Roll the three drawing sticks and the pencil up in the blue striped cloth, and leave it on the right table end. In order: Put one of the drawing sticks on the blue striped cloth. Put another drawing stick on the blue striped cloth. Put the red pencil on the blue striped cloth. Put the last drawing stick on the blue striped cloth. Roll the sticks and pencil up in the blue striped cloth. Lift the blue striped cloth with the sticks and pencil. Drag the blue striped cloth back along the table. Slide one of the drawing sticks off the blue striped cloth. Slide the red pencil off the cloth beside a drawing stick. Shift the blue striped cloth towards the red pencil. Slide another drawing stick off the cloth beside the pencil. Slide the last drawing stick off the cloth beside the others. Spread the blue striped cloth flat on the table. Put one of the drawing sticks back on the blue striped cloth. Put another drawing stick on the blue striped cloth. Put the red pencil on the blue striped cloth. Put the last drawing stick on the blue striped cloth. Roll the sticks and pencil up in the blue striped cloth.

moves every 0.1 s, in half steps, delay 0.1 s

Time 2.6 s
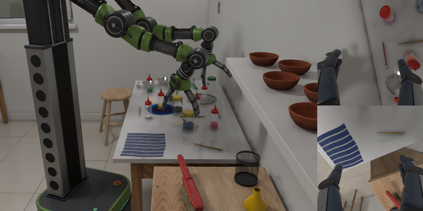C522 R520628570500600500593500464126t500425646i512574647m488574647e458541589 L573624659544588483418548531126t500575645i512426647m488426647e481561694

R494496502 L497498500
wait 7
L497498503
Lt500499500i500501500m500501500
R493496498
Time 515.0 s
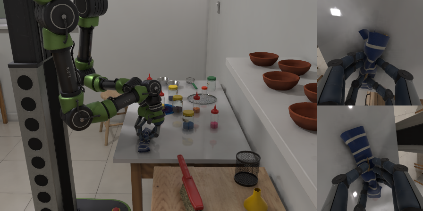C522 R481669587458591501412459523009t500487644i512514646m488513646e418621542 L483673601494598482600507500025t500521644i512479646m488479646e400618663

R497508500
R497506500
R498506501
hold
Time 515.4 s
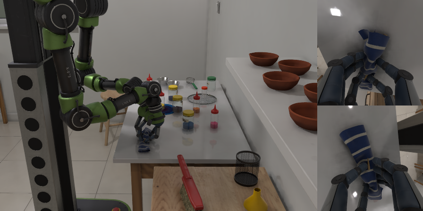C522 R481671587458591501412459522012t500485645i512514647m488514647e418621542 L483673601494598482600507500025t500521644i512479646m488479646e400618663

hold
hold
hold
hold
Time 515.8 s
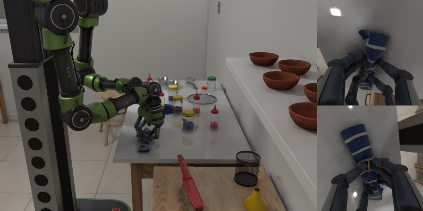C522 R481671587458591501412459522012t500485645i512514647m488514647e418621542 L483673601494598482600507500025t500521644i512479646m488479646e400618663

hold
Rt500499501
hold
hold
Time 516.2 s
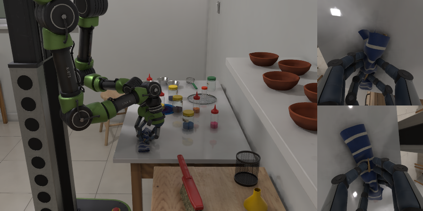C522 R481671587458591501412459522012t500485646i512514647m488514647e418621542 L483673601494598482600507500025t500521644i512479646m488479646e400618663

hold
hold
hold
hold
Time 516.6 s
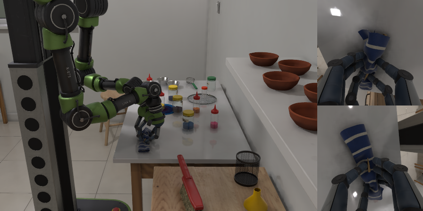C522 R481671587458591501412459522013t500485646i512514647m488514647e418621542 L483673601494598482600507500025t500521644i512479646m488479646e400618663

hold
hold
Rt500500499
hold
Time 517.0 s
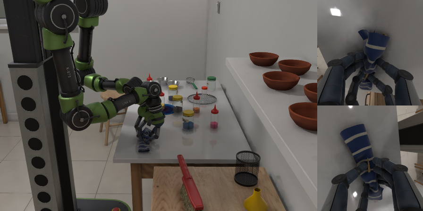C522 R481671587458591501412459522013t500485646i512514647m488514647e418621542 L483673601494598482600507500025t500521644i512479646m488479646e400618663

hold
hold
hold
hold
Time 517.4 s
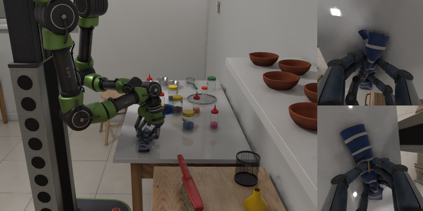C522 R481671587458591501412459522013t500485645i512514647m488514647e418621542 L483673601494598482600507500025t500521644i512479646m488479646e400618663

hold
hold
hold
hold
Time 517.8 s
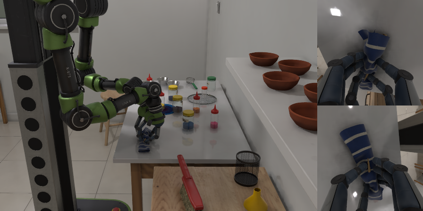C522 R481671587458591501412459522013t500485645i512514647m488514647e418621542 L483673601494598482600507500025t500521644i512479646m488479646e400618663

hold
hold
hold
hold
